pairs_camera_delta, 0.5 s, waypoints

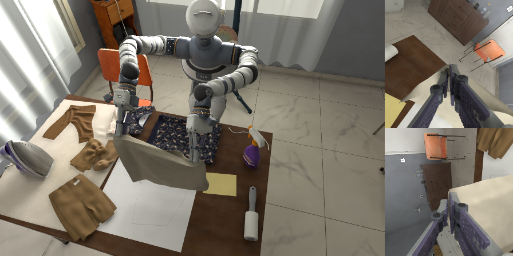R -254 17 880, -10 98 -19, 23 20 95, 2. L 12 104 867, -12 99 -8, -85 -14 -51, 3. Camera 1064, -3 -62 -78

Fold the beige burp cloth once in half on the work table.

R: position x=+0 y=+0 z=+0 grip=-2 | L: position x=+0 y=+0 z=+0 grip=-3
